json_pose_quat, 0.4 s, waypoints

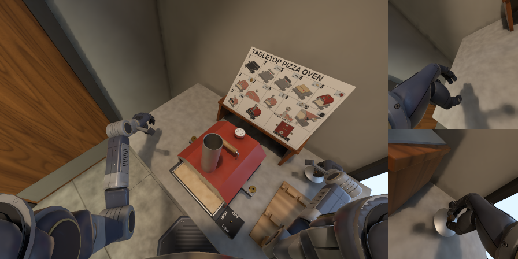R 366 -591 70, 12 -13 -98, 69 -70 18, 13, tips 15 30 125, 24 57 126, 6 59 126, -10 40 66, -21 40 59. L 578 232 143, 21 -4 -98, -96 17 -21, 39, tips 15 -20 124, 24 -74 125, 6 -74 125, -10 -41 66, -21 -39 59. Base. Head 0 53. Camera 107 -1 762, 59 0 -80, 0 -100 0
{"right": {"position": [0.366, -0.591, 0.070], "rotation": [0.083, 0.922, 0.376, 0.031], "gripper": 0.013, "thumb": [0.015, 0.030, 0.125], "index": [0.024, 0.057, 0.126], "middle": [0.006, 0.059, 0.126], "ring": [-0.010, 0.040, 0.066], "little": [-0.021, 0.040, 0.059]}, "left": {"position": [0.578, 0.232, 0.143], "rotation": [0.067, -0.639, 0.762, -0.080], "gripper": 0.039, "thumb": [0.015, -0.020, 0.124], "index": [0.024, -0.074, 0.125], "middle": [0.006, -0.074, 0.125], "ring": [-0.010, -0.041, 0.066], "little": [-0.021, -0.039, 0.059]}, "base": [0.000, 0.000, 0.000], "head": [0.001, 0.932]}

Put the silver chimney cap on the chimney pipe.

{"right": {"position": [0.366, -0.591, 0.082], "rotation": [0.079, 0.921, 0.380, 0.033], "gripper": 0.000, "thumb": [0.016, 0.042, 0.122], "index": [0.023, 0.053, 0.124], "middle": [0.006, 0.053, 0.123], "ring": [-0.010, 0.040, 0.063], "little": [-0.021, 0.040, 0.056]}, "left": {"rotation": [0.063, -0.639, 0.763, -0.079], "gripper": 0.038, "thumb": [0.017, -0.019, 0.124], "index": [0.024, -0.073, 0.125], "middle": [0.006, -0.073, 0.125]}, "base": [0.000, -0.001, 0.001], "head": [0.003, 0.931]}
